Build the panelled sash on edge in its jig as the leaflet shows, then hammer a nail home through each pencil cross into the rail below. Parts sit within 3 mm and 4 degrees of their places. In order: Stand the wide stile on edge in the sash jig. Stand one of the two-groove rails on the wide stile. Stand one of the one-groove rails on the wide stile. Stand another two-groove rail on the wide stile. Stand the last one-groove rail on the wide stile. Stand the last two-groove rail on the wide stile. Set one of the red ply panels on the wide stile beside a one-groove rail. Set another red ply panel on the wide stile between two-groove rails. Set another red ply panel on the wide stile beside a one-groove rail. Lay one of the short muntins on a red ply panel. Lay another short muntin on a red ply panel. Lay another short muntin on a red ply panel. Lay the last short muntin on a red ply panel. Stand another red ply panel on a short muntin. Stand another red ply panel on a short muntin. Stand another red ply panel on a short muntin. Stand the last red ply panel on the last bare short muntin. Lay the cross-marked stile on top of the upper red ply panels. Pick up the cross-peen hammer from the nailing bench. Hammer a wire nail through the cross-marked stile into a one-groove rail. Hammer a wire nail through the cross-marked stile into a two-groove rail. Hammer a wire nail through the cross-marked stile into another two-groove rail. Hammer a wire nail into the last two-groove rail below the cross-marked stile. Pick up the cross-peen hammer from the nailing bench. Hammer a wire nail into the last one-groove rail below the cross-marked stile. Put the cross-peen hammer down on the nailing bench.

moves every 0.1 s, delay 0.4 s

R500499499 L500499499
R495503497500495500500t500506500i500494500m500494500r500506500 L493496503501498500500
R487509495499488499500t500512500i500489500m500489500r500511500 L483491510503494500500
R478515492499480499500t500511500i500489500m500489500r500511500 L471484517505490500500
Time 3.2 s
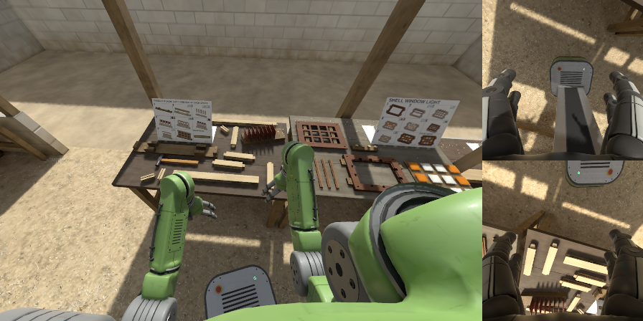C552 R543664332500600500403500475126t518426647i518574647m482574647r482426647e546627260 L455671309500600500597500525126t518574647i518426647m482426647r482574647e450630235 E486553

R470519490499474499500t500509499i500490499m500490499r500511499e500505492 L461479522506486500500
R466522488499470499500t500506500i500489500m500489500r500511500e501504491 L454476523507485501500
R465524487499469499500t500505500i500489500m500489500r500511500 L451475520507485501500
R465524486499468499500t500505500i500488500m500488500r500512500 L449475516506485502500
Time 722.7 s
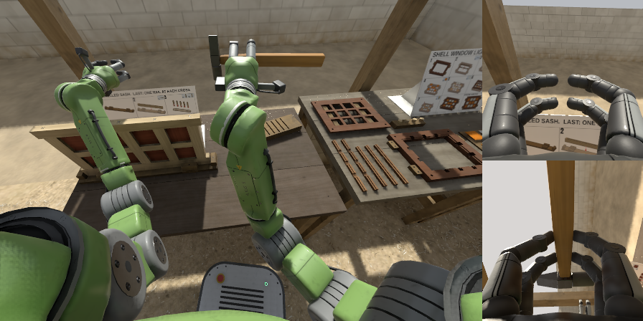C553 R501548365502501600499600499019t518484645i518519646m482518646r482486645e528614274 L382574414484511598599500516011t518514631i518486630m482486631r482514631e430610298 E506553

B519426475
B519428475
B518431476
B517432477
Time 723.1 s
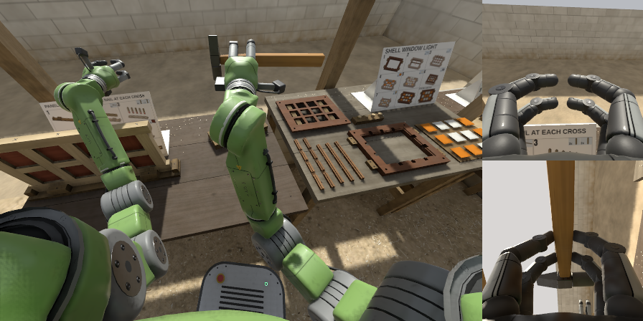C553 R501548365502501600499600499019t518484645i518519646m482518646r482486645e528614274 L382574414484511598599500517011t518514631i518486630m482486631r482514631e430610298 E506553

B516436478
B516438479
B515442480
B514446482
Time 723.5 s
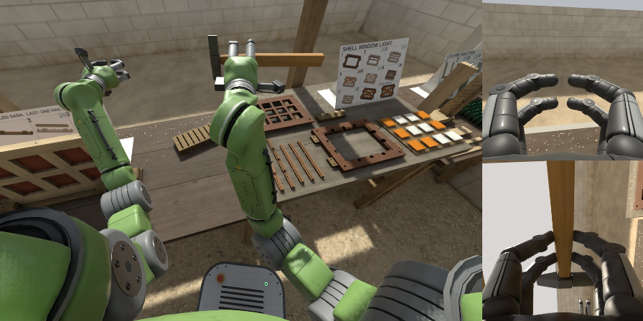C553 R501548365502501600499600499019t518484645i518519646m482518646r482486645e527614274 L382574414484511598599500517011t518514631i518486630m482486631r482514631e429610298 E506553

B513449483
B512454484
B511458486
B510463487
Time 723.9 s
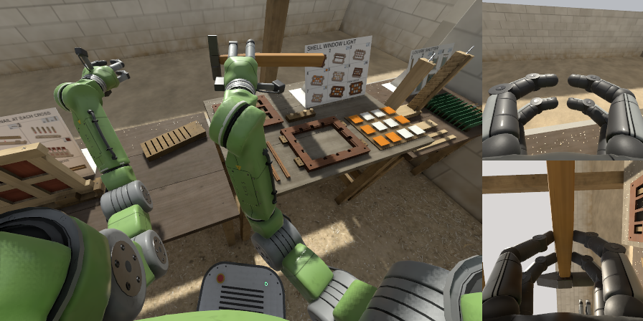C553 R501548365502501600499600499019t518484645i518519646m482518646r482486645e526614274 L382574414484511598599500517011t518514631i518486630m482486631r482514631e428610298 E506553

B509468489
B507474491
B506479493
B504484494
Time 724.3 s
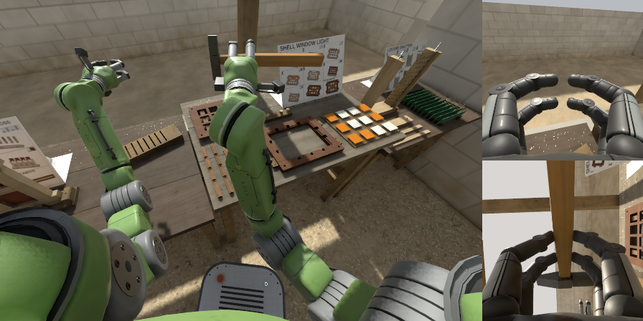C553 R501548365502501600499600499019t518484645i518519646m482518646r482486645e525614274 L382574414484511598599500517011t518514631i518486630m482486631r482514631e427610298 E506553

B503489496
Ri499456470m499458473r499541473 B501494498
hold
hold
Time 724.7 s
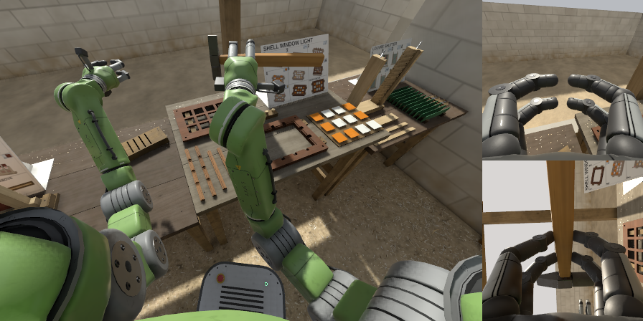C553 R501548365502501600499600499019t518484645i518519646m482518646r482486645e523614274 L382573414484511598599500517011t518514631i518486630m482486631r482514631e425610297 E506553

hold
hold
hold
hold
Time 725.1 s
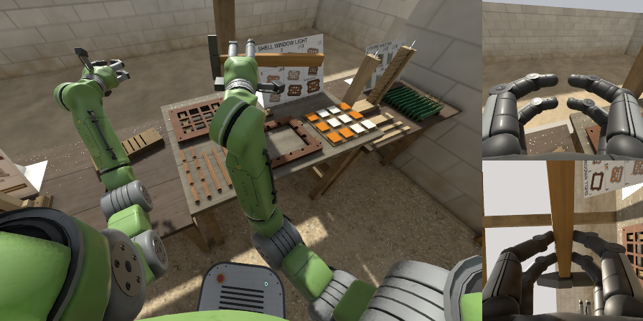C553 R501548365502501600499600499019t518484645i518519646m482518646r482486645e523614274 L382574414484511598599500517011t518514631i518486630m482486631r482514631e425610297 E506553

hold
hold
R501498499 L502513502500502500500
R502497499500501501500 L504529506500503501500
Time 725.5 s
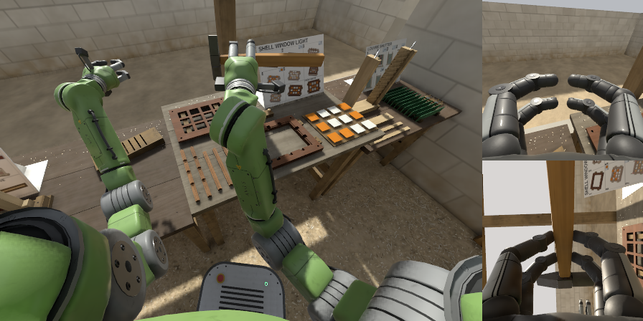C553 R501548366502501600499600499019t518484645i518519646m482518646r482486645e523614274 L382574414484511598599500516011t518514631i518486630m482486631r482514631e425610297 E506553

L505545510501504501500
L505552511502505501500
L504559509501504500500
L504560505501503500500
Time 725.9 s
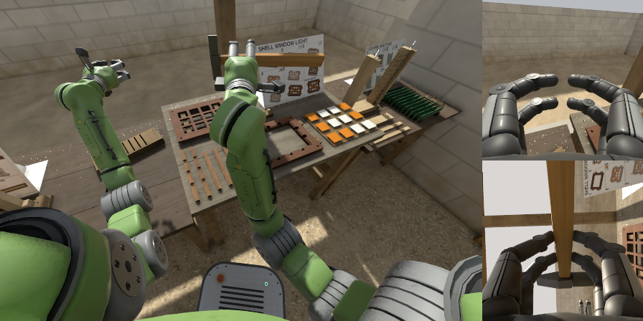C553 R501547366503501600499600499019t518484645i518519646m482518646r482486645e523614274 L383577415485511598599500515011t518514631i518486630m482486631r482514631e425612297 E506553

L504561501
L503561498501500500500
L502560495501498500500
L501560492500497500500
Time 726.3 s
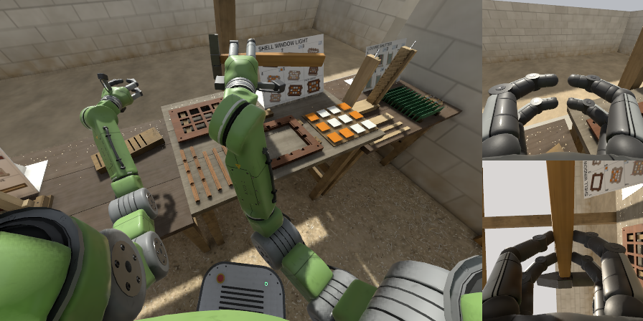C553 R502547366503501600499600499019t518484645i518519646m482518646r482486645e523614274 L384599419491510599600501509011t518514631i518486630m482486631r482514631e427620294 E506553

Ri499456470m499458473r499540474 L500557489499497500500
L499552488499496499500
L500542490
L501530494500498500500
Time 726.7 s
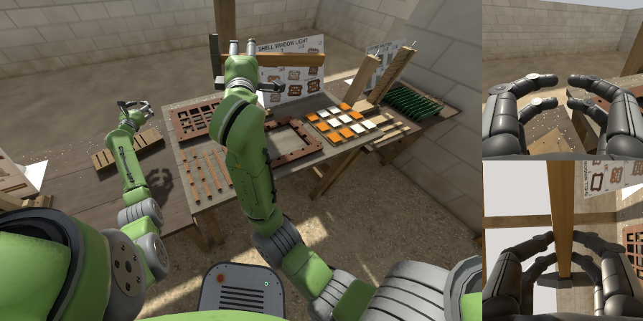C553 R502547366503501600499600499019t518484645i518519646m482518646r482486645e523614274 L385625419490509599599500510011t518514631i518486630m482486631r482514631e430629289 E506553

L500515497
hold
L501498499
hold
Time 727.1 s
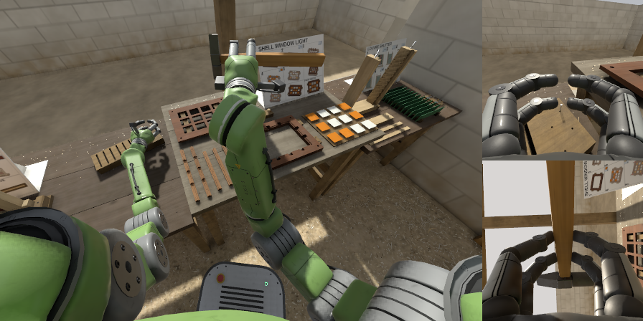C553 R502547366503501600499600499019t518484645i518519646m482518646r482486645e523614274 L385645415486510599599500514011t518514631i518486630m482486631r482514631e432634286 E506553

hold
hold
hold
L501497500
hold
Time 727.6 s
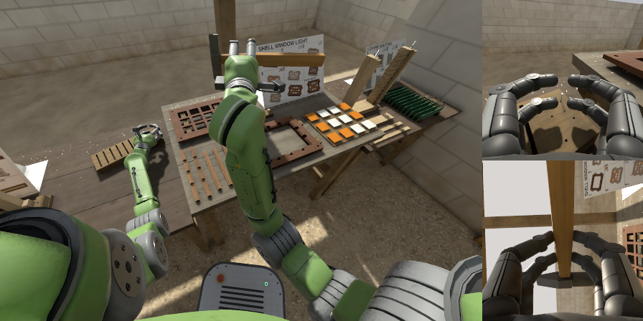C553 R502547366503501600499600499019t518484645i518519646m482518646r482486645e523614274 L384648415485510598599500515011t518514631i518486630m482486631r482514631e432634286 E506553

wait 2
L500503504499501502500
L499506509499501504500
L499507510
Ri499456469m499458473r499540474 L499505508500500502500
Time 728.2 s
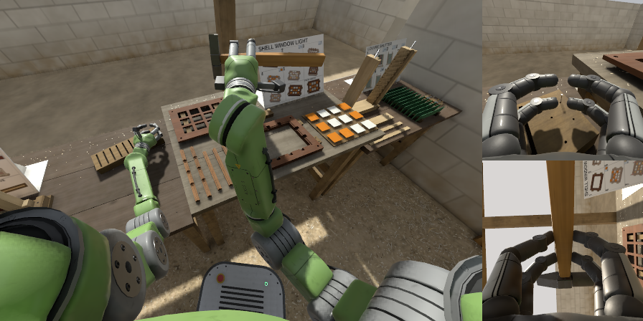C553 R502547366503501600499600499019t518484645i518519646m482518646r482486645e523614274 L385648415485510598599500515011t518514631i518486630m482486631r482514631e432634287 E506553

L500504507
L500502506
L500501503
hold
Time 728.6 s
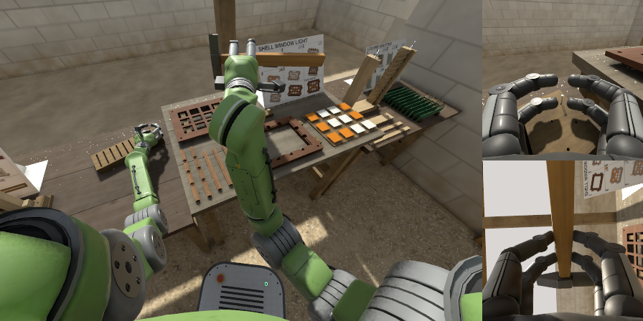C553 R502547366503501600499600499019t518484645i518519646m482518646r482486645e523614274 L384651419486511598599504514011t518514631i518486630m482486631r482514631e430632291 E506553

hold
hold
Lt500496500i500503500m500503500r500497500
Lt500494500i500505500m500505500r500495500
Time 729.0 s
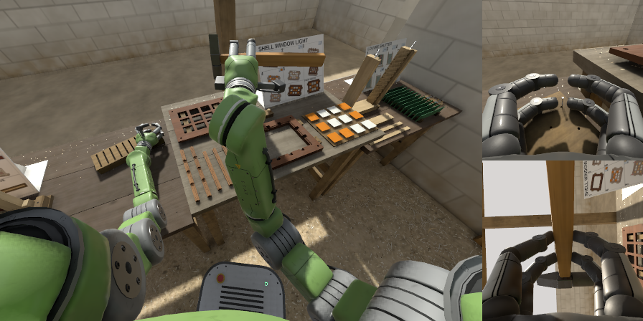C553 R502547366503501600499600499019t518484645i518519645m482518646r482486645e523614274 L383652421486510598599504514011t518514631i518486630m482486631r482514631e429631293 E506553

Lt500494500m500505500r500495500
Lt500496500i500505500m500505500r500495500
Lt500496500i500505500m500505500r500495500
Lt500499500i500502500m500502500r500497500
Lt500498498i500504498m500504498r500496498
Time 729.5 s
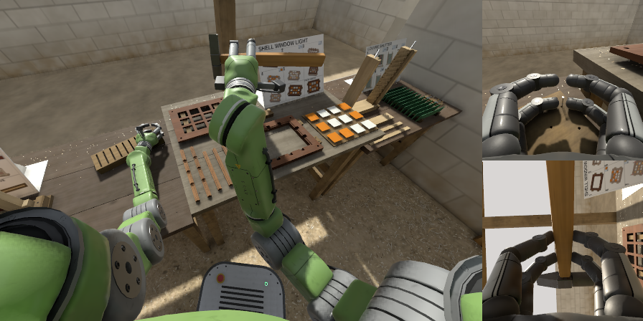C553 R502547366503501600499600499019t518484645i518519645m482518646r482486645e523614274 L383652421486510598599504514003t518509631i518490631m482490631r482511631e429631293 E506553

Lt500497497i500505496m500505496r500495496
Lr500496497
Lt500497498i500505497m500505497r500495497
Li500505498
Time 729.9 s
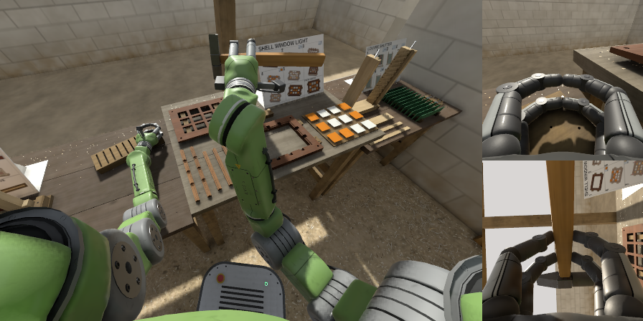C553 R502547366503501600499600499019t518484645i518519645m482518646r482486645e523614274 L383652421486510598599504514000t518506631i518493631m482493631r482507631e429631293 E506553

Ri499456469m499458473r499540474
Ri499456469m499458473r499540474
Ri499456469m499458473r499540474
Ri499456469m499458473r499540475 L502497499
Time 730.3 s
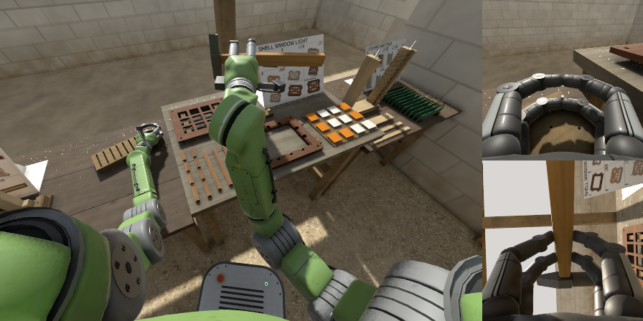C553 R502547366503501600499600499019t518484645i518519645m482518646r482486645e523614274 L383652421486510598599504514000t518506630i518494630m482494630r482506630e429631293 E506553

Ri499456469m499458473r499540475 L502496499
Ri499456469m499458473r499540474 L502494499
Ri499456469m499458473r499540474 L502492499r500496498
Ri499456469m499458473r499540474 L501489499
Ri499456469m499458473r499540474 L500486499
Ri499456469m499458473r499540474 L500484499
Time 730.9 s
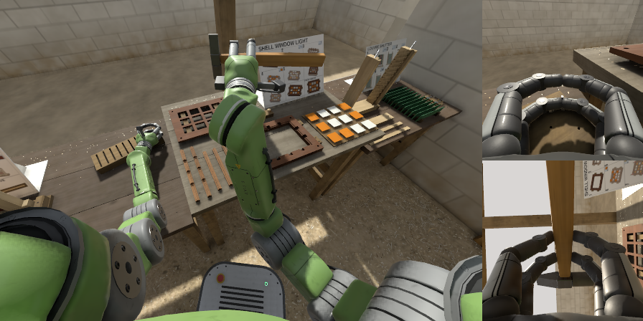C553 R502547366503501600499600499019t518484645i518519645m482518646r482486645e523614274 L384652421486511598599504514000t518506630i518494630m482494630r482506630e429631293 E506553

Ri499456469m499458473r499540474 L501484499
Rt501528485i499456469m499458473r499540474 L501488499
Ri499456469m499458473r499540474 L501494499
Ri499456469m499458473r499540474
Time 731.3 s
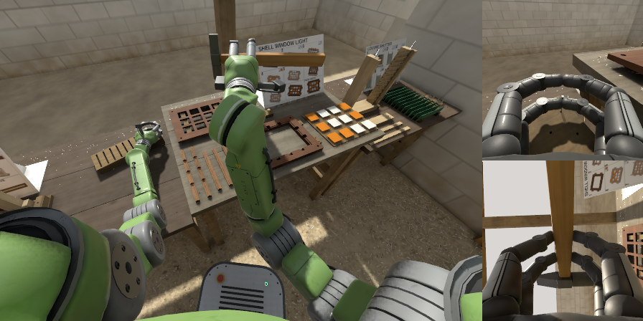C553 R502547366503501600499600499019t518484645i518519645m482518646r482486645e523614274 L384649421486510598599504514000t518506630i518494630m482494630r482506630e429631292 E506553

Ri499456469m499458473r499540474 L501497499500500500500
Ri499456469m499458473r499540474
Ri499456469m499458473r499540474
Ri499456469m499458473r499540474
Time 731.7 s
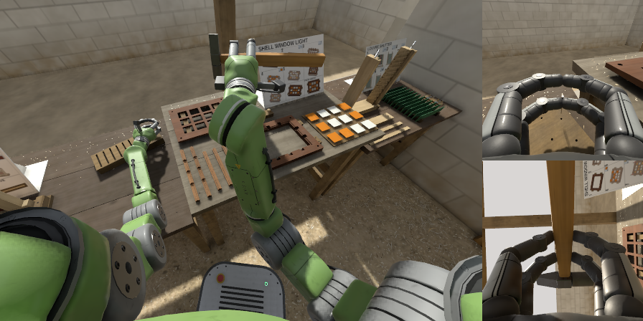C553 R502547366503501600499600499019t519484645i518519645m482517646r482486645e523614274 L384645422486511598599504514000t518506630i518494630m482494630r482506630e430630292 E506553

Lt500498502i500502501
Li500497502m500503499r500497499
Lt500506504i500497502
Lt500506504i500497502
Lt500506504i500497502m500503498r500497498
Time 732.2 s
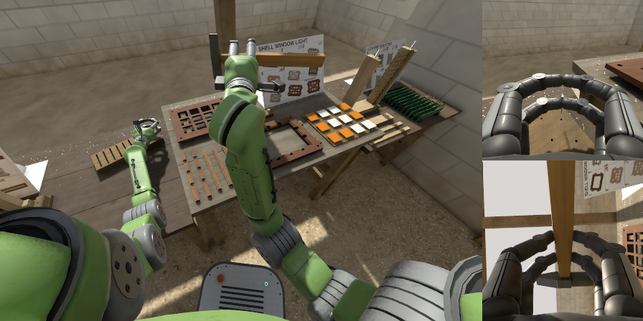C553 R502547366503501600499600499019t519484645i518519645m482517646r482486645e523614274 L384645422486511598599504514000t518506631i518493631m482494630r482506630e430630292 E506553

Lt500506504i500497502
Lt500506504i500497502m500502499r500498499
Lt500506503i500496502
Lt500505502
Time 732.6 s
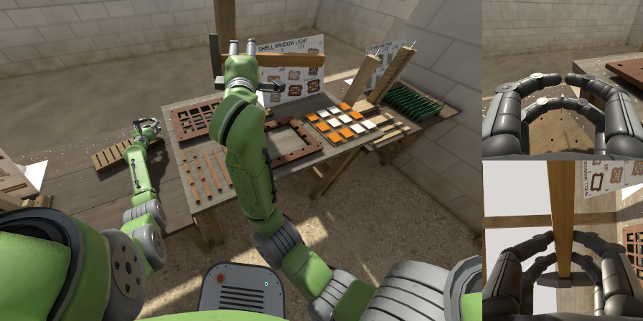C553 R502547366503501600499600499019t519484645i518519645m482517646r482486645e523614274 L384645422486511598599504514005t518511636i518490634m482494630r482506630e430630292 E506553

hold
hold
hold
R502505498500500500500 L508486496501503498500
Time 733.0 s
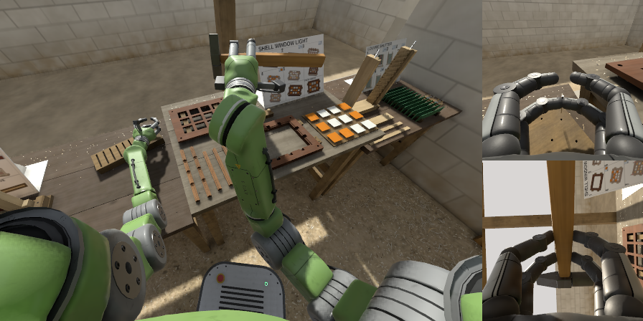C553 R502547366503501600499600499019t519484645i518519645m482517646r482486645e523614274 L384645422486511598599504514016t518518640i518486636m482494630r482506630e430630292 E506553

R502511498 L517473492503507495500
R502510498 L530464486504512492500
L540461481506516489500
L545460477506518489500
L545460475506519489500
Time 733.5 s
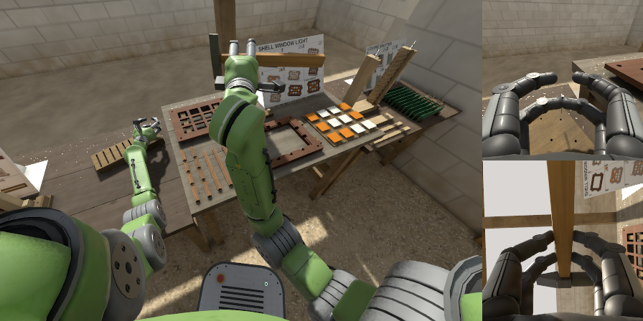C553 R502549366503501600499600499019t519484645i518519645m482517646r482486645e524615273 L386641421489510599599502511019t518520640i518485636m482494630r482506630e431630290 E506553

L545460474506519490500
L545460473505520491500
L546461471505520492500
L545461470505520493500
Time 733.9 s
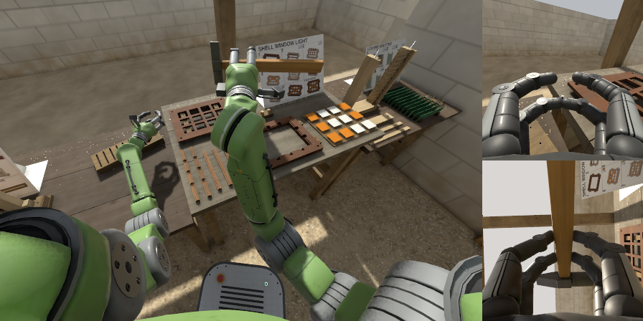C553 R502551366503501600500600499019t519484645i518519645m482517646r482486645e524616273 L402626413510503599599488490019t518520640i518485636m482494630r482506630e434633283 E506553

L545462468505521494500
L544463468504521495500
L544465467504521496500
L544465466504522497500
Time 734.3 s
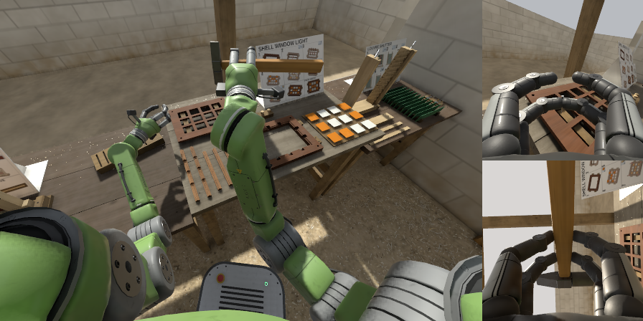C553 R502551366503501600500600499019t519484645i518519645m482517646r482486645e524616273 L421610402535494593591477464019t518520640i518485636m482494630r482506630e436634279 E506553

L545466464504523498500
L545468463504523499500
L545470462504523501500
L545470461504524503500
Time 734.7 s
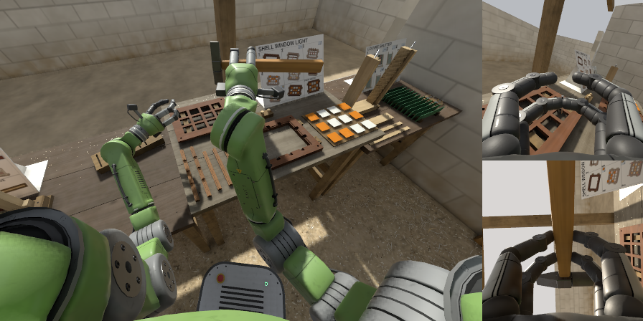C553 R502551366503501600500600499019t519484645i518519645m482517646r482486645e524616273 L439596389559486580576474440019t518520640i518485636m482494630r482506630e438634277 E506553

L545473460505525505500
L545475460505526507500
L544480460506527510500
L541484462507526512500
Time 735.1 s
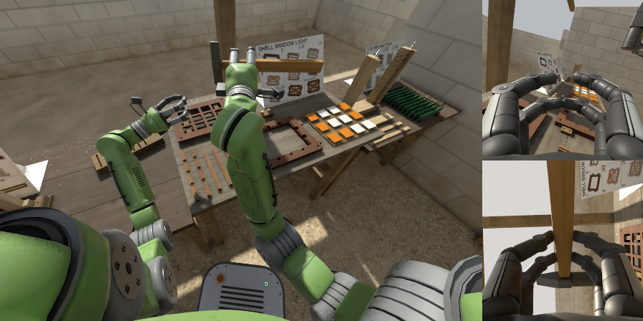C553 R502551366503501600500600499019t519484645i518519645m482517646r482486645e524616273 L457583374580483558554477419019t518520640i518485636m482494630r482506630e438632279 E506553

L533490470507521512500t500503500i500496502
L523494479506515510500
L512497488503509506500
Lt500503500i500496501m500501499
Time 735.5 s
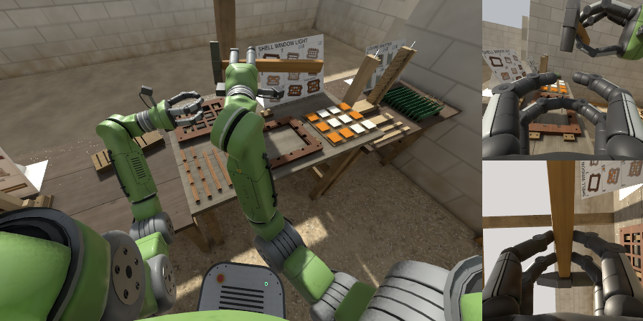C553 R502551366503501600500600499019t519484645i518519645m482517646r482486645e524616273 L476575358596490526525488404019t518520640i518485636m482494631r482506630e439627286 E506553

Li500496501r500499499
Li500496501
hold
hold
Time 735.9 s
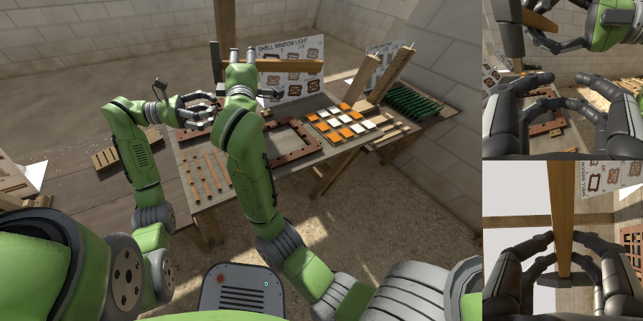C553 R502551366503501600499600499019t519484645i518519645m482517646r482486645e524616273 L483573350600500508508496400025t518523641i518481638m482494631r482506630e439624290 E506553

L502499498
R502498498 L502500498
hold
hold
L501499498
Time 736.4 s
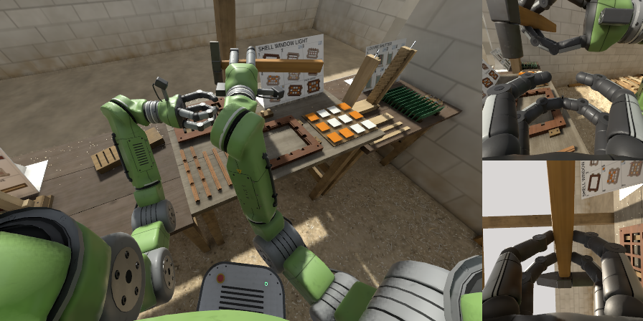C553 R502551366503501600499600499019t519484645i518519645m482517646r482486645e524616273 L484573350600500508508496400032t518525641i518477639m482494630r482506630e440624290 E506553

hold
B500501500
B499504501
B499508502
B498512504
B498516505
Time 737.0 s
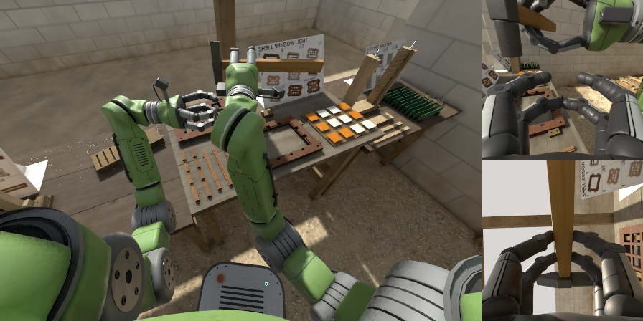C553 R502551366503501600500600499019t519484645i518519645m482517646r482486645e524616273 L484574350600500508508496400032t518525641i518477639m482494630r482506630e440624290 E506553

B497521506
B496525507
B495529509
B495533510
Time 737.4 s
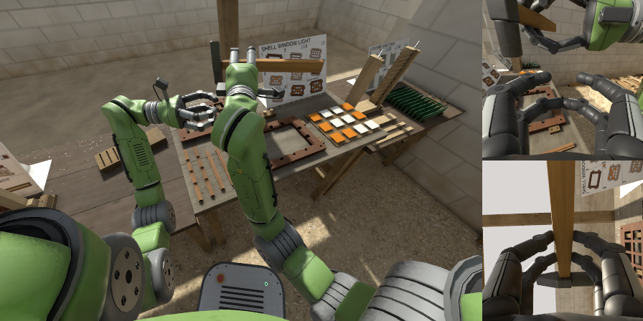C553 R502551366503501600499600499019t519484645i518519645m482517646r482486645e524616273 L484573350600500508508496400032t518525641i518477639m482494630r482506630e439624290 E506553

R499498498 B494536511
B493540512
B493544513
B493547514
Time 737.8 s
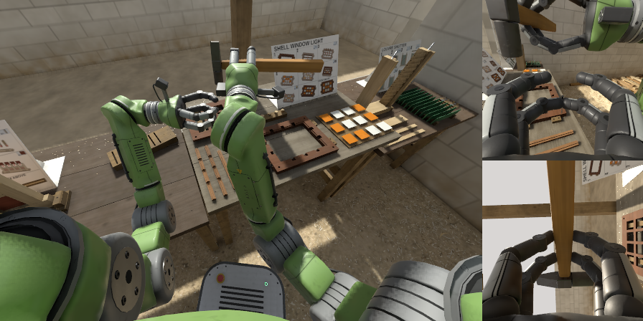C553 R502551366503501600499600499019t519484645i518519645m482517646r482486645e524616273 L484573350600500508508496400032t518525641i518477639m482494630r482506630e439624290 E506553

B492550515
B491553516
B491556517
B490559518
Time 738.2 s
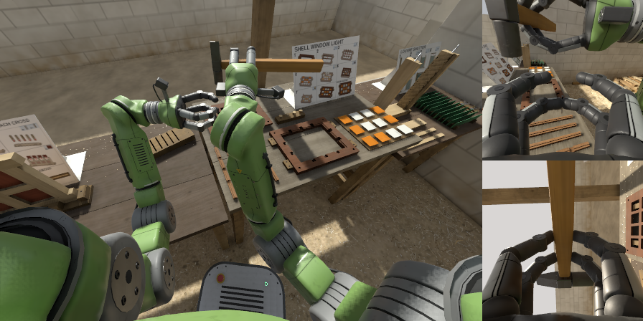C553 R502551366503501600499600499019t519484645i518519645m482517646r482486645e524616273 L484573350600500508508496400032t518525641i518477639m482494630r482506630e439624290 E506553

B490561518
B490563518
B489565519
B488567520
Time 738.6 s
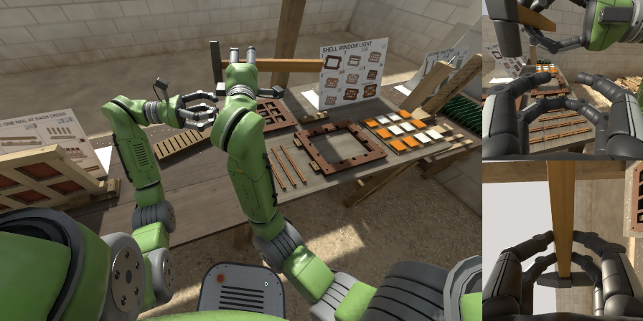C553 R502551366503501600499600499019t519484645i518519645m482517646r482486645e524616273 L484573350600500508508496400032t518525641i518477639m482494630r482506630e439624290 E506553

B488568521
B489570521
B488571521
Rt499528485i500455468r500540475 B488571521
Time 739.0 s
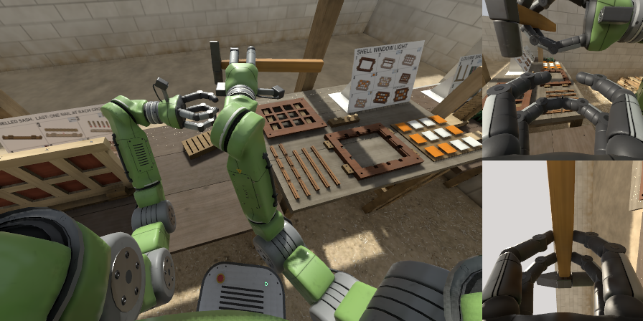C553 R502551366503501600499600499019t519484645i518519645m482517646r482486645e524616272 L484574350600500508508496400032t518525641i518477639m482494630r482506630e440624289 E506553

B488572522
B488572522
B488571521
B488571521
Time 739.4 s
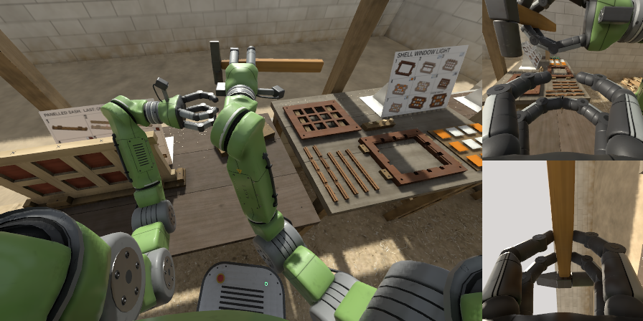C553 R502551366503501600500600499019t519484645i518519645m482517646r482486645e524616272 L484574350600500508508496400032t518525641i518477639m482494630r482506630e440624290 E506553

B488570521
B488570521
B488569521
B489568520
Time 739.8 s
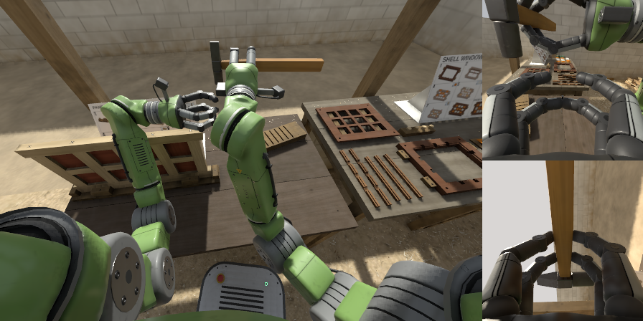C553 R502551366503501600500600499019t518484645i518518645m482518646r482486645e524616273 L484573350600500508508496400032t518525641i518477639m482494630r482506630e440624290 E506553

B489566520
B489564519
B490561518
B490560517
